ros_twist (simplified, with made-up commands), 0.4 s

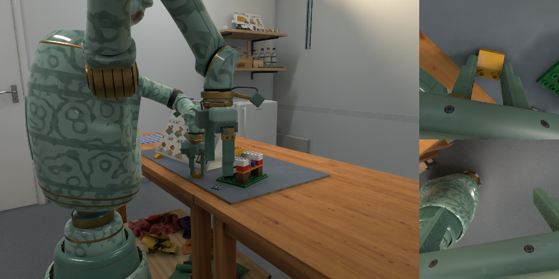R 294 -373 205, 0 0 -100, 0 -100 0, 110. L 371 105 31, 0 -1 -100, 82 -57 0, 31. Base. Camera 91 -982 386, 28 94 -20, 96 -29 -1

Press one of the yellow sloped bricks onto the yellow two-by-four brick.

right_twist: {linear: {x: 0.000, y: 0.000, z: 0.000}, angular: {x: 0.00, y: 0.00, z: 0.00}}
right_gripper: {position: 0.110}
left_twist: {linear: {x: 0.000, y: 0.000, z: 0.000}, angular: {x: 0.00, y: 0.00, z: 0.00}}
left_gripper: {position: 0.020}
cmd_vel: {linear: {x: 0.000, y: 0.000}, angular: {z: 0.000}}
